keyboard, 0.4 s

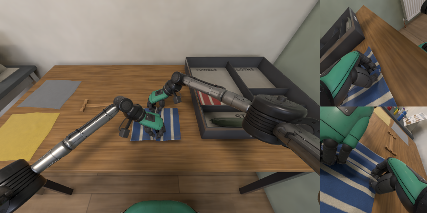R -20 519 438, -1 100 0, -100 -1 1, 2, tips 16 41 122, 21 58 125, 4 58 124, -12 56 122, -27 57 109. L -22 519 292, 2 100 0, -100 2 1, 1, tips 14 -40 122, 21 -56 125, 4 -57 124, -12 -53 122, -27 -54 109. Base. Head 0 43. Camera 534, 0 74 67, 100 0 0

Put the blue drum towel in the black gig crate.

R> a1 r6 x2 thumb 0 1 0 index 0 -3 -1 middle 0 -1 0 ring 0 -1 0 little 0 -1 0 L> d1 r7 x1 index -1 1 0
